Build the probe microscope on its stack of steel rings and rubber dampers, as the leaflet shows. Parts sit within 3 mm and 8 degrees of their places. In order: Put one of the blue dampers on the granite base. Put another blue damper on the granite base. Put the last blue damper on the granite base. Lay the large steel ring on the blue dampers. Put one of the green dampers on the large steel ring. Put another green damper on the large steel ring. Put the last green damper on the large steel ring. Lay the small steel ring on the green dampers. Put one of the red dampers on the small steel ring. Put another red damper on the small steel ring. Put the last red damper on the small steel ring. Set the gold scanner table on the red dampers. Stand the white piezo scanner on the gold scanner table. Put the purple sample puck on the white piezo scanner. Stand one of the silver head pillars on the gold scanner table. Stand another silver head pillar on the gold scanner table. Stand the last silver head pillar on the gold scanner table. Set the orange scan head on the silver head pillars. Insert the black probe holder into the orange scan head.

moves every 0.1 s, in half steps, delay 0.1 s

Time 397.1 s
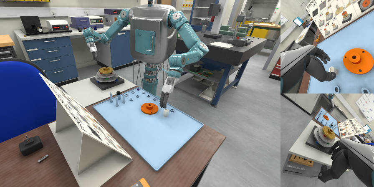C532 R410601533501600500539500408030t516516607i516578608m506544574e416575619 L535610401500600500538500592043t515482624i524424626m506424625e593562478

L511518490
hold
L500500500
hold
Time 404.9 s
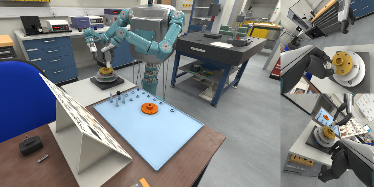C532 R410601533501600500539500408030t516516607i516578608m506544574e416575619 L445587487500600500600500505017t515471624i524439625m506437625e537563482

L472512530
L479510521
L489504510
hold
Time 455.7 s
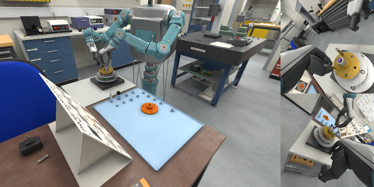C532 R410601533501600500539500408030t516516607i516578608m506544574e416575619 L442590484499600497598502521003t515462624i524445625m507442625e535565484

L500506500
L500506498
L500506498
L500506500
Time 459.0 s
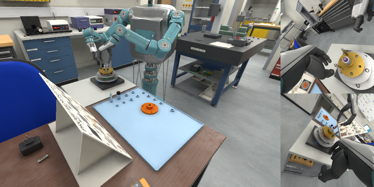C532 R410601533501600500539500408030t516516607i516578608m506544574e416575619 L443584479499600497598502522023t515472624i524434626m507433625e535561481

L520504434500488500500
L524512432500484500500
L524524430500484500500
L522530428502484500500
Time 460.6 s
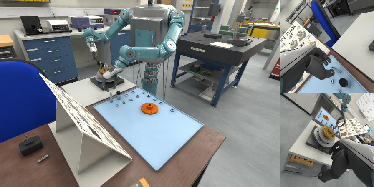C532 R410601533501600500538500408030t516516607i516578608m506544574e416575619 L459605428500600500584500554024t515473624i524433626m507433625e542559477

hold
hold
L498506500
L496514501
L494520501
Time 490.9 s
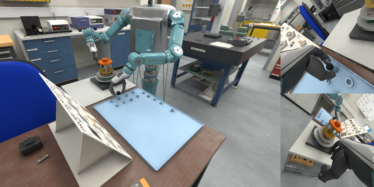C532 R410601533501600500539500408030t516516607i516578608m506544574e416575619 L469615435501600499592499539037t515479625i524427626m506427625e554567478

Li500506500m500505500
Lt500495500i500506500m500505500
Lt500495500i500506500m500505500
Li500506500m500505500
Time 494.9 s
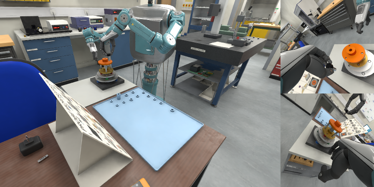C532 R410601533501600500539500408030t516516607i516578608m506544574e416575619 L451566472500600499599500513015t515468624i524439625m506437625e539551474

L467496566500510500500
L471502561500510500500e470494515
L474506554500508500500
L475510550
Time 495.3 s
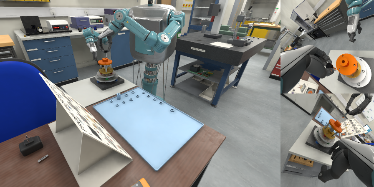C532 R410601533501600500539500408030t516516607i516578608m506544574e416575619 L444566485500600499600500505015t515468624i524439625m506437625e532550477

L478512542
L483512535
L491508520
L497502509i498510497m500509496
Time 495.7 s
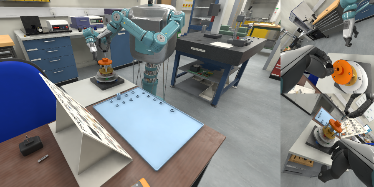C532 R410601533501600500539500408030t516516607i516578608m506544574e416575619 L440568494500600499600500505015t515468624i524439625m506437625e528551481

hold
hold
L500502500500500502500
L500504500498500502500
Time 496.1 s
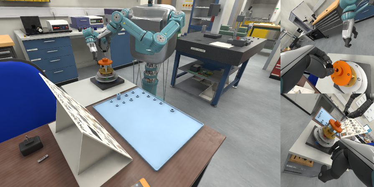C532 R410601533501600500539500408030t516516607i516578608m506544574e416575619 L440568494500600499600500505015t515468624i524439626m506437625e527551481

L500508502496500503500
L498508502496500503500
L499510504496500503500
L498510502
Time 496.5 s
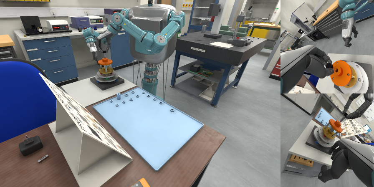C532 R410601533501600500539500408030t516516607i516578608m506544574e416575619 L439570494498600497600502505015t515468624i524439626m506437625e528553481

L500508502
L500506500
L500504500
hold
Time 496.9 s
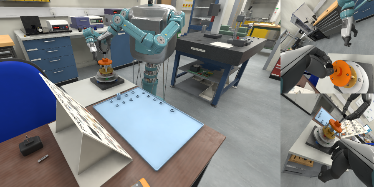C532 R410601533501600500539500408030t516516607i516578608m506544574e416575619 L439571494497600496600503505015t515468624i524439626m506437625e529554481

hold
L500500500
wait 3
L500502500
L500504500
L500504498
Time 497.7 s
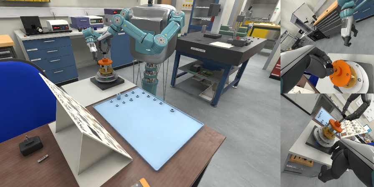C532 R410601533501600500539500408030t516516607i516578608m506544574e416575619 L439572494497600496600503504015t515468624i524439626m506437625e529554481

L500504498
L500504500
L500506500
L500508500
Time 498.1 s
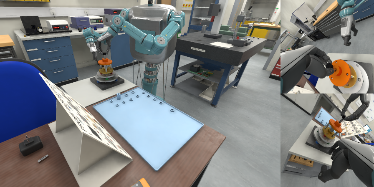C532 R410601533501600500539500408030t516516607i516578608m506544574e416575619 L439573494497600496600503504015t515468624i524440626m506437625e529555482

L500510500
L500510500
L500510500
L500510500
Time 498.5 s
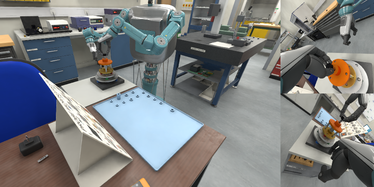C532 R410601533501600500539500408030t516516607i516578608m506544574e416575619 L439575494497600496600503504015t515468624i524440626m506437625e529556482

L500510500
L500510500t503483494i497510496
L500510500
L500510500
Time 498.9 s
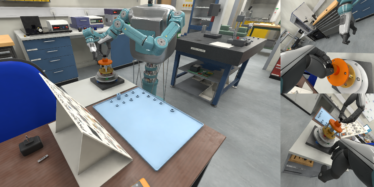C532 R410601533501600500539500408030t516516607i516578608m506544574e416575619 L439577494497600496600503504015t516469624i523439625m506437625e530557482

L500510500
L500510500
L500510500
L500512500
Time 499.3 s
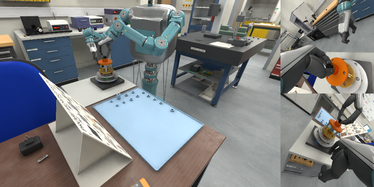C532 R410601533501600500539500408030t516516607i516578608m506544574e416575619 L439579494497600496600503505015t516469624i523439625m506437625e530558482

hold
L500504500
L500500500
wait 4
Lt501482495i499510497
Lt500491498i500505499m500504499
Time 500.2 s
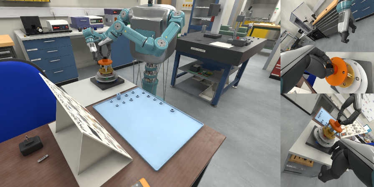C532 R410601533501600500539500408030t516516607i516578608m506544574e416575619 L439580494497600496600503504015t516469624i523439625m506438625e531558483

Lt501500500i499500500m500501500
Lt500501500i499499500m500499500
Lt500501500i499498500m500498500
Lt500502500i500498500m500498500
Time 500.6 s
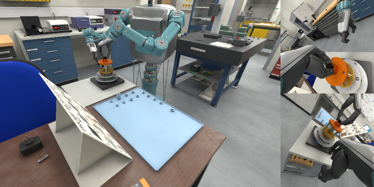C532 R410601533501600500539500408030t516516607i516578608m506544574e416575619 L439580494497600496600503504018t516470625i523438626m506437625e531558483

Lt500502500i500497500m500497500
Lt500509499i500489499m500491499
Lt500511500i501486500m500489500
Li501490500
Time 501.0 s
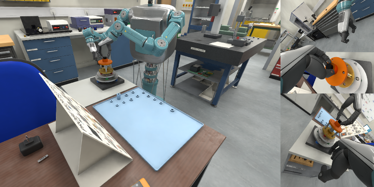C532 R410601533501600500539500408030t516516607i516578608m506544574e416575619 L439580494497600496600503504025t516473624i523434625m506432625e531558483

Lm501496500
hold
hold
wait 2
R499500504 L500496498
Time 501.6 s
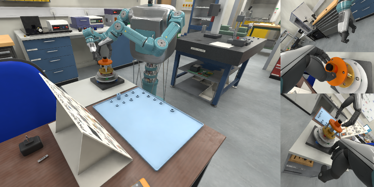C532 R410601533501600500539500408030t516516607i516578608m506544574e416575619 L439580494497600496600503504043t515483625i524424625m507424625e531558483

R497498507 L500490498
R497498509 L500484500
R498498510 L500480502
R498498512 L500476500
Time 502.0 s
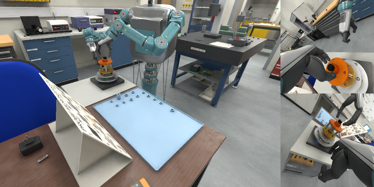C532 R410601534501600500539500408030t516516607i516578608m506544574e416575620 L439578494497600496600503504043t515483625i524424625m507424625e530558482

R498498514 L502474498
R496498515 L513476492502502500500
R494498515 L528482488t500502500i500498500m500498500
R494496515 L544488481502504498500t500507500i500492500m500492500
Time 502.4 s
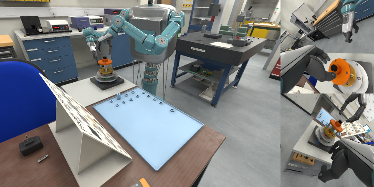C532 R409600537501600500538500408030t516516607i516578608m506544574e416574623 L441572493497600497600503504043t515483625i524424625m507424625e530555481

R496498517 L549490478t500509500i500491500m500491500
R497498519 L557494475502504498500
R497498519 L561498473502506498500
R497498519 L566500470
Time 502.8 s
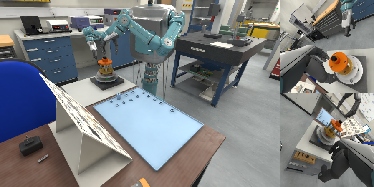C532 R408600541501600500538499408030t516516607i516578608m506544574e416573626 L452571489498600498600502501060t515491625i524416626m507415625e538556477

R494498517 L571502471502504498500i500499500
R496498517 L573504473502506498500
R496496515 L571506475502506498500
R496496515 L569508475502506498500
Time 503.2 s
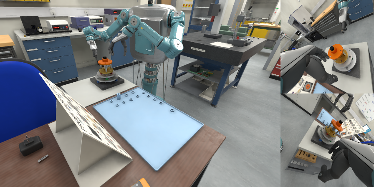C532 R407599545501600500538499408030t516516607i516578608m506544574e416572630 L467571483499600499600501497062t515492624i524415626m507415625e552558473

R496498517 L565510478
R496500515 L560510479502504498500
R496500515 L554512480502504498500
R496498513 L546512481502504498500
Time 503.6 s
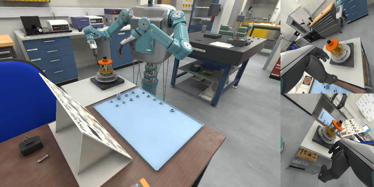C532 R407599548501600500539499408030t516516607i516578608m506544574e416571633 L480573478500600499600500494062t515492624i524415626m507415625e566559472

R498498510 L536510486
R500500510 L521508493
R499498508 L508502497500502500500
R499498506
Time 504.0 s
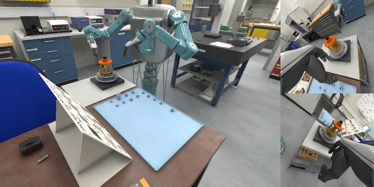C532 R406599550501600500538499408030t516516607i516578608m506544574e417570635 L487575476500600500600500492062t515492624i524415626m507415625e574560472

hold
hold
hold
hold
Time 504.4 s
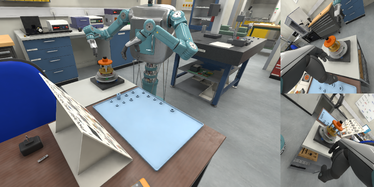C532 R406598551501600500539500408030t516516607i516578608m506544574e417570636 L487575476500600500600500492062t515492624i524415626m507415625e574559472

hold
hold
hold
hold
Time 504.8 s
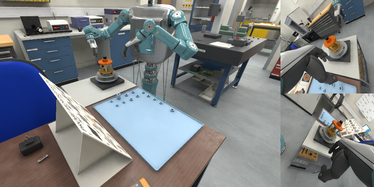C532 R406598551501600500539500408030t516516607i516578608m506544574e417570636 L487575476500600500600500492062t515492624i524415626m507415625e574559472

done
